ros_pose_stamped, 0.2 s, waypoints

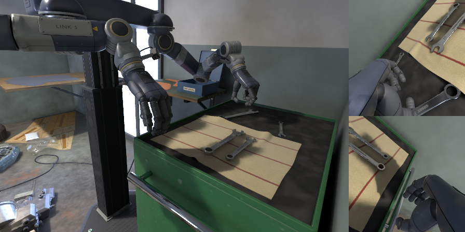R 438 -166 1042, 0 0 -100, 100 0 0, 42, tips 15 18 124, 21 75 125, 4 75 125, -13 75 122, -28 78 110. L 498 251 1021, 0 0 -100, -95 32 0, 21, tips 17 -22 107, 17 -71 108, 6 -44 74, -10 -40 66, -21 -39 59. Base. Camera 771 -475 1233, -61 71 -34, 75 66 3
right_pose: {position: {x: 0.4378, y: -0.1665, z: 1.0420}, orientation: {x: -0.708, y: -0.706, z: -0.002, w: 0.000}}
right_gripper: {position: 0.0423}
right_thumb: {thumb_x: 0.0148, thumb_y: 0.0180, thumb_z: 0.1242}
right_index: {index_x: 0.0210, index_y: 0.0755, index_z: 0.1254}
right_middle: {middle_x: 0.0040, middle_y: 0.0752, middle_z: 0.1254}
right_ring: {ring_x: -0.0125, ring_y: 0.0754, ring_z: 0.1219}
right_little: {little_x: -0.0278, little_y: 0.0777, little_z: 0.1095}
left_pose: {position: {x: 0.4980, y: 0.2512, z: 1.0213}, orientation: {x: -0.582, y: 0.813, z: 0.000, w: 0.001}}
left_gripper: {position: 0.0205}
left_thumb: {thumb_x: 0.0170, thumb_y: -0.0220, thumb_z: 0.1066}
left_index: {index_x: 0.0169, index_y: -0.0711, index_z: 0.1075}
left_middle: {middle_x: 0.0061, middle_y: -0.0439, middle_z: 0.0743}
left_ring: {ring_x: -0.0100, ring_y: -0.0401, ring_z: 0.0658}
left_little: {little_x: -0.0214, little_y: -0.0389, little_z: 0.0595}
base: {forward: 0.0000, left: 0.0000, turn_left: 0.000}

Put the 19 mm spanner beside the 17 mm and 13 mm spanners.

right_pose: {position: {x: 0.4378, y: -0.1661, z: 1.0419}, orientation: {x: -0.708, y: -0.706, z: -0.002, w: 0.000}}
right_gripper: {position: 0.0422}
right_thumb: {thumb_x: 0.0149, thumb_y: 0.0179, thumb_z: 0.1242}
right_index: {index_x: 0.0210, index_y: 0.0748, index_z: 0.1253}
right_middle: {middle_x: 0.0040, middle_y: 0.0753, middle_z: 0.1254}
right_ring: {ring_x: -0.0125, ring_y: 0.0748, ring_z: 0.1218}
right_little: {little_x: -0.0277, little_y: 0.0779, little_z: 0.1095}
left_pose: {position: {x: 0.4849, y: 0.2866, z: 1.0227}, orientation: {x: -0.590, y: 0.807, z: 0.000, w: 0.001}}
left_gripper: {position: 0.0211}
left_thumb: {thumb_x: 0.0169, thumb_y: -0.0219, thumb_z: 0.1066}
left_index: {index_x: 0.0169, index_y: -0.0711, index_z: 0.1076}
left_middle: {middle_x: 0.0060, middle_y: -0.0440, middle_z: 0.0743}
left_ring: {ring_x: -0.0100, ring_y: -0.0401, ring_z: 0.0652}
left_little: {little_x: -0.0207, little_y: -0.0390, little_z: 0.0594}
base: {forward: 0.0000, left: -0.0001, turn_left: 0.000}
